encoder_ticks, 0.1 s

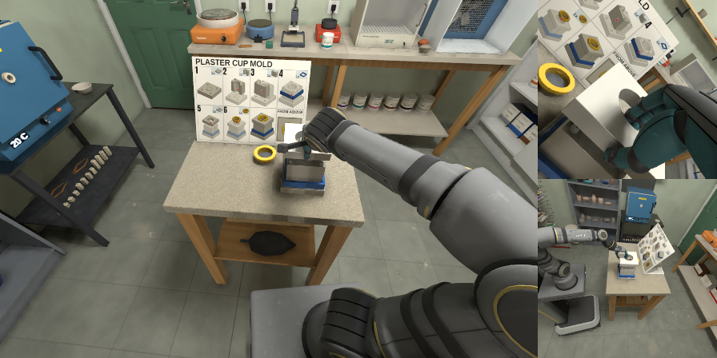R joints -60 -24 -44 122 -53 41 51, 462 14 171, 15 -4 -99, 98 -15 16, 27, tips 13 19 104, 17 59 105, 3 59 105. Torso joints 492. Base. Head -5 49. Camera 17 152 581, 65 -5 -76, -8 -100 0
1370,1774,1549,3438,1445,2514,2632,27,13,19,104,17,59,105,3,59,105,492,0,0,2048,1995,2608

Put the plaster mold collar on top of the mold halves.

1392,1781,1543,3474,1420,2470,2654,12,15,41,97,17,43,101,3,51,102,492,0,0,2048,1994,2609
